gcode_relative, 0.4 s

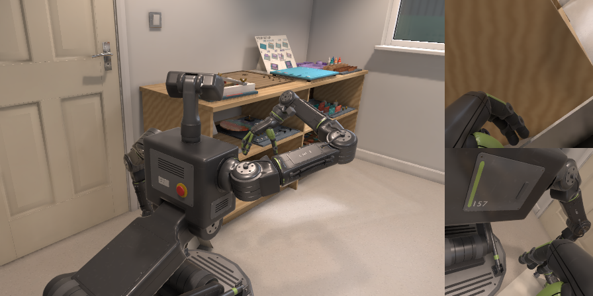R 311 -82 759, -11 -10 -99, -67 74 0, 96, tips 16 -12 123, 21 104 125, 4 106 126, -13 107 122, -28 103 103. L 343 463 176, 35 10 -93, -90 -26 -36, 17, tips 16 -33 123, 23 -65 124, 6 -65 124, -10 -40 64, -22 -40 59. Base. Camera -729 -736 1254, 72 58 -37, 64 -77 3

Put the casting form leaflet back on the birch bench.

T2 G91 G1 X10.7 Y3.7 Z-20.4 A0.0 B0.0 C0.0 S30.2
T2 M100 (thumb) -1.0 7.7 2.2
T2 M100 (index) 0.1 -4.3 0.8
T2 M100 (middle) 0.0 -4.7 1.9
T2 M100 (ring) 0.0 0.0 1.1
T2 M100 (little) -0.3 -0.2 0.9
